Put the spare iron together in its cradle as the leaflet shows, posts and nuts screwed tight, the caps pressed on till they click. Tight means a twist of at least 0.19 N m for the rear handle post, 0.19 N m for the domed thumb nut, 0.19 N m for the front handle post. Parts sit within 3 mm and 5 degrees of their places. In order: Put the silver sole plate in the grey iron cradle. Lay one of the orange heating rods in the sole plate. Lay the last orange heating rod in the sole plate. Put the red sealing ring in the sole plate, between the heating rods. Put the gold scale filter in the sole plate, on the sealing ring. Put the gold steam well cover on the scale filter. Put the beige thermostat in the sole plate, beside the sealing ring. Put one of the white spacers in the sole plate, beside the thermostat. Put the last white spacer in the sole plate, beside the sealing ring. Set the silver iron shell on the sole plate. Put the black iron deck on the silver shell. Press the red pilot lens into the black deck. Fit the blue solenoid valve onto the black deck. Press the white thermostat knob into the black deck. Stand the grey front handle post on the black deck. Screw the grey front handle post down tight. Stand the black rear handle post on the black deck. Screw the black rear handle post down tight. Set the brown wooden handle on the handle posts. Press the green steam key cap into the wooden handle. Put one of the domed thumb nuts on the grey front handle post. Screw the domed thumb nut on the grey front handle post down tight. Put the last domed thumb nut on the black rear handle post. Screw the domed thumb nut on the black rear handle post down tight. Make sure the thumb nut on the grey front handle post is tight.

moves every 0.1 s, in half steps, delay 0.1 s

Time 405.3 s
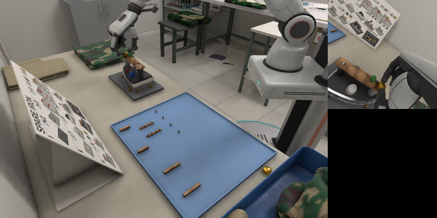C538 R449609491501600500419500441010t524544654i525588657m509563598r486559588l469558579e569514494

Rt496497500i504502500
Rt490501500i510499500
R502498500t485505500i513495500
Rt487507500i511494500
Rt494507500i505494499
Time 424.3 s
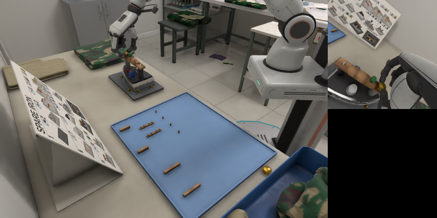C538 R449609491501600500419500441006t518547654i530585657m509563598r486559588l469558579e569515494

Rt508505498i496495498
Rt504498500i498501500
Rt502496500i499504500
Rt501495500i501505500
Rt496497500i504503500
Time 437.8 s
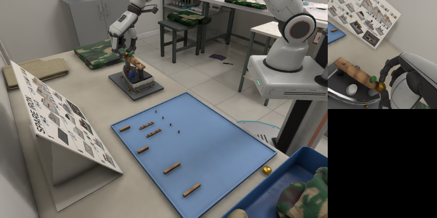C538 R449610491501600500419500441005t516548654i531584657m509563598r486559588l469558579e569515494

Rt509504498
Rt507505498i497494498
Rt503498500i498501500
Rt502495500i499504500
Rt501495500i501505500
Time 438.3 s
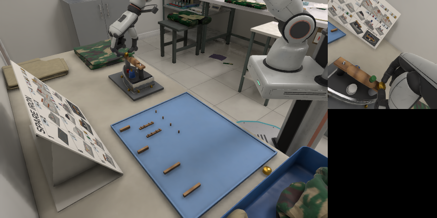C538 R449610491501600500419500441010t524544654i525587657m509563598r486559588l469558579e569515494

Rt495497500i505502500
Rt489502500i511498500
Rt485506500i514494500
Rt488507500i511494500
Rt495507499i504494499
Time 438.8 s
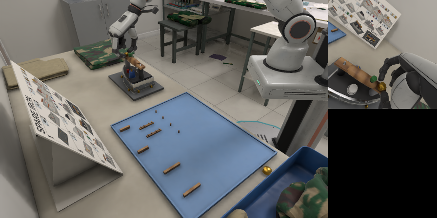C538 R449610491501600500419500441006t508546654i541585657m509563598r486559588l469558579e569515494

Rt502507499i498493498
Rt506508499i494491498
Rt506505499i495493498
Rt506504499i496496498
Rt507503499i496497498
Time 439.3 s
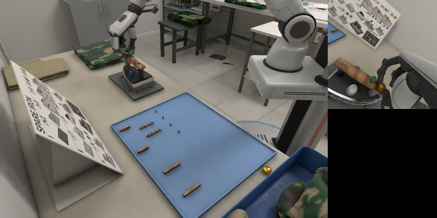C538 R449610491501600500419500441000t510552654i538580657m509563598r486559588l469558579e569515494

Rt508502499i495497498
Rt509502498i494497497
Rt510502498i494497497
Rt510503498i494496497
Rt509504498i494496498
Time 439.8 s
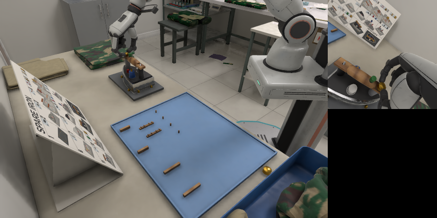C538 R449610491501600500419500441006t518547654i530584657m509563598r486559588l469558579e569515494

Rt508505498
Rt504499500i497501500
Rt502496500i499503500
Rt501495500i500505500
Rt497496500i503503500
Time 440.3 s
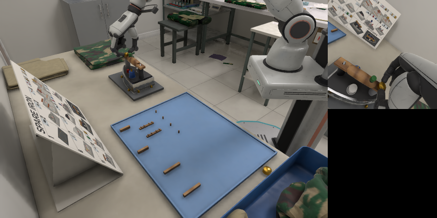C538 R449610491501600500419500441012t524543654i525589657m509563598r486559588l469558579e569515494

Rt491500500i509500500
Rt486504500i513496500
Rt486507500i512493500
Rt492507499i506493499
Rt500507499i500493498
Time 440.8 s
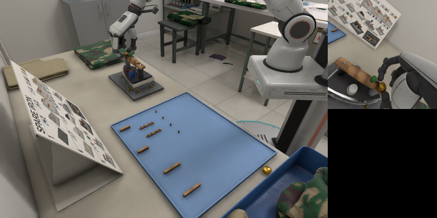C538 R449610491501600500419500441005t507547654i541583657m509563598r486559588l469558579e569515494

Rt505508499i496492498
Rt506508499i495492498
Rt506504499i496495498
Ri496496498
Rt507502498i495497497
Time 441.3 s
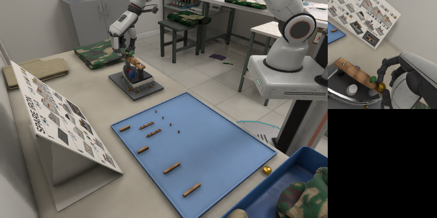C538 R449610491501600500419500441000t510552654i538580657m509563598r486559588l469558579e569515494

Rt508502498i494497497
Rt510502498i494497497
Rt510503498i493497497
Rt510504498i494496497
Rt509505498i495495498
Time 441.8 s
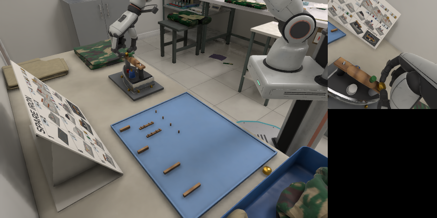C538 R449610491501600500419500441006t519547654i528585657m509563598r486559588l469558579e569515494

Rt507505498
Rt503497500i499502500
R504500498t501495500i500505500
Rt499495500i501504500
Rt494498500i506501500
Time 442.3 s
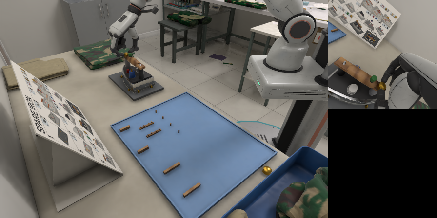C538 R449610491501600500419501441013t524542654i526590657m509563598r486559588l469558579e569515494

Rt488502500i512497500
Rt486506500i514494500
Rt490507500i509494500
Rt496507500i502494499
Rt503508499i497493498
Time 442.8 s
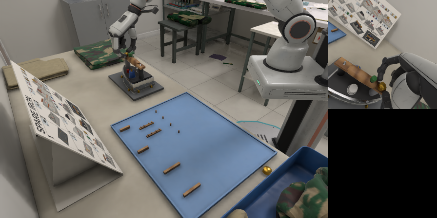C538 R449610491501600500419500441004t508549654i542583657m509563598r486559588l469558579e569515494

Rt506508498i495491497
Rt506505499
Rt506503499i496496498
Rt506503498i495497498
Rt507502498i494497498
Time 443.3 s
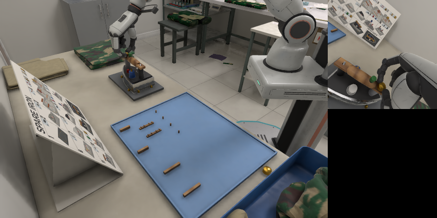C538 R449610491501600500419500441000t511551654i537581657m509563598r486559588l469558579e569515494

Rt509502498i494497498
Rt510502498i494497497
Rt511503498i494496497
Rt510504497i495495497
Ri496495498
